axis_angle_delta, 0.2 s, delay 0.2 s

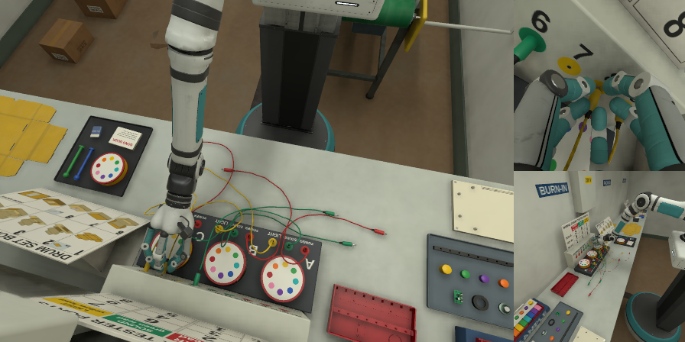R 826 -154 142, 90 -5 -44, -14 -98 -17, 23, tips 0 -21 147, 19 -6 146, 11 16 146, -11 15 146, -18 -5 146. Base. Camera 808 116 819, -37 -15 -92, -24 97 -6

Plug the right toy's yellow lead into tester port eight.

position: -0.3 -0.2 -1.1; rotation: -0.11 -0.99 0.12 7.2; gripper: 3.4; thumb: 0.0 -0.5 0.0; index: 0.6 -0.2 0.0; middle: 0.4 0.5 0.0; ring: -1.1 -0.6 -0.5; little: -0.5 1.1 -0.5
base: 0.0 0.0 0.0
